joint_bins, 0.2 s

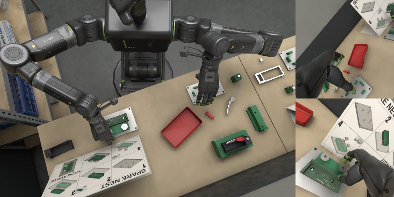R joints 130 46 -118 116 77 -51 54, 510 -137 58, -1 0 -100, 92 38 -1, 42, tips 15 18 124, 24 75 125, 7 75 125, -10 41 66, -21 39 60. L joints 129 72 -70 137 98 -101 66, 340 254 204, 0 0 -100, -100 -2 0, 96, tips 15 12 123, 21 -106 124, 4 -106 125, -13 -107 122, -28 -104 102. Torso joints 182. Base. Camera 574 45 1009, -23 0 -97, -1 100 0

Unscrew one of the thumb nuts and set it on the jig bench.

119 110 140 131 109 74 216 111 128 128 128 128 128 128 128 128 128 128 128 128 128 128 128 127 129 127 129 127 129 128 255 128 128 128 128 128 128 128 128 128 128 128 128 128 128 128 129 128 128 128
